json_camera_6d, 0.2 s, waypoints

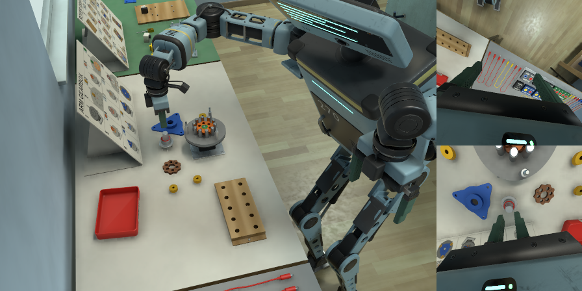R -183 -80 1491, 4 73 68, 23 66 -71, 22. L 303 95 863, 3 72 69, 49 59 -64, 110. Base. Camera 1894, -4 -72 -69
{"right": {"position": [-0.183, -0.080, 1.491], "rotation": [0.972, -0.186, 0.142, 0.231, 0.660, -0.715], "gripper": 0.022}, "left": {"position": [0.303, 0.095, 0.863], "rotation": [0.871, -0.359, 0.336, 0.491, 0.589, -0.642], "gripper": 0.110}, "base": [0.000, 0.000, 0.000]}

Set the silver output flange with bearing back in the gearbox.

{"right": {"position": [-0.183, -0.068, 1.502], "rotation": [0.972, -0.182, 0.146, 0.231, 0.661, -0.714], "gripper": 0.022}, "left": {"position": [0.304, 0.095, 0.863], "rotation": [0.871, -0.359, 0.336, 0.491, 0.589, -0.642], "gripper": 0.110}, "base": [0.000, 0.000, 0.000]}
